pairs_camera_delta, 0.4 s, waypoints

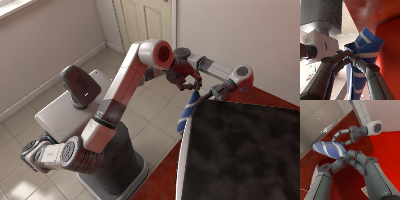R 168 -54 801, 64 36 67, 73 -54 -41, 0, tips 0 -6 146, 12 2 147, -12 1 147. L 221 42 962, -77 62 12, 46 67 -58, 0, tips 0 7 148, 12 -6 148, -12 -6 149. Camera 1868, -9 -62 -78

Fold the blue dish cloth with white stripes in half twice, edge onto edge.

R: position x=+0 y=+0 z=+0 rotation rx=+0.0 ry=+0.0 rz=+0.0 thumb thumb_x=+0 thumb_y=+27 thumb_z=-16 index index_x=+0 index_y=-21 index_z=-12 middle middle_x=+0 middle_y=-20 middle_z=-12 | L: position x=+0 y=+0 z=+0 thumb thumb_x=+0 thumb_y=-31 thumb_z=-20 index index_x=+0 index_y=+23 index_z=-13 middle middle_x=+0 middle_y=+24 middle_z=-14
